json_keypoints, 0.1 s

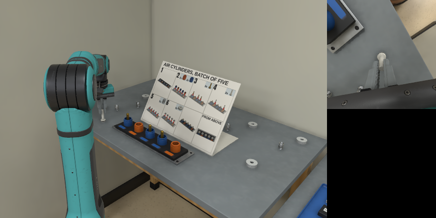R 235 540 55, 0 0 -100, -100 0 0, 11. Base. Camera 12 -708 664, 35 83 -43, 92 -39 1
{"arm": {"points": [235.1, 539.8, 175.4, 249.8, 540.2, 55.3, 219.2, 540.2, 55.4]}, "base": [0.0, 0.0, 0.000]}

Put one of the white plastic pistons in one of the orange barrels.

{"arm": {"points": [236.0, 537.8, 186.0, 248.5, 538.2, 65.9, 222.4, 538.2, 66.0]}}
